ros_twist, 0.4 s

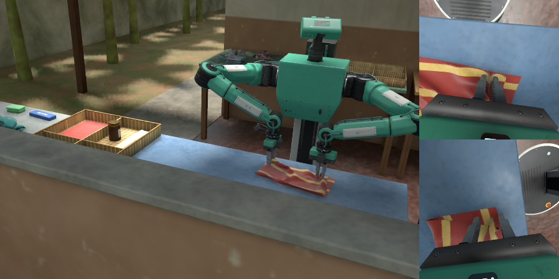R 409 -91 21, 0 1 -100, -99 11 0, 40. L 435 147 15, 0 1 -100, 11 99 1, 14. Base. Camera 2111 305 903, -84 -35 -41, -40 92 2

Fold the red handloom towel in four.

right_twist: {linear: {x: 0.000, y: 0.000, z: 0.000}, angular: {x: 0.00, y: 0.00, z: 0.00}}
right_gripper: {position: 0.040}
left_twist: {linear: {x: 0.001, y: 0.015, z: 0.000}, angular: {x: -0.01, y: 0.00, z: 0.00}}
left_gripper: {position: 0.025}
cmd_vel: {linear: {x: 0.000, y: 0.000}, angular: {z: 0.000}}
